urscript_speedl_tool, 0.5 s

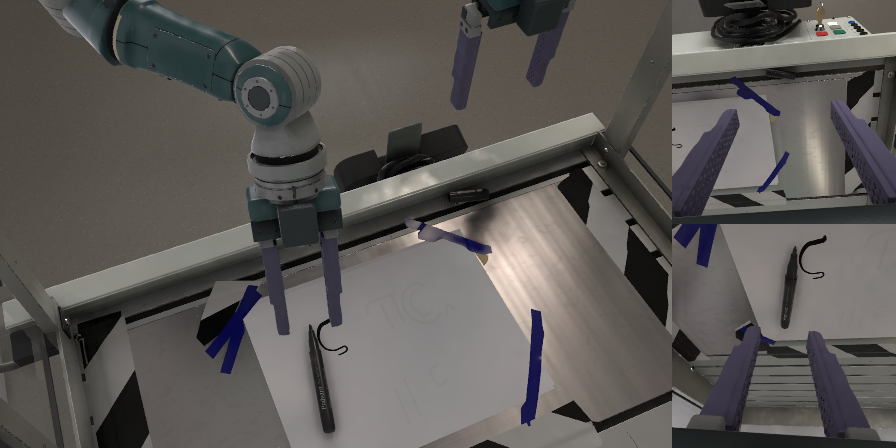R -28 598 301, 9 87 -49, 98 0 19, 40. L 169 503 522, 0 100 0, 93 0 37, 80. Camera 693, 0 82 57, 100 0 0

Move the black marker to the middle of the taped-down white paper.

speedl(in_tool([0.028, 0.000, 0.049, 0.00, 0.00, 0.00]), a=5) # right
rq_move(128) # right
speedl(in_tool([0.000, 0.000, 0.056, 0.00, 0.00, 0.00]), a=5) # left
rq_move(0) # left
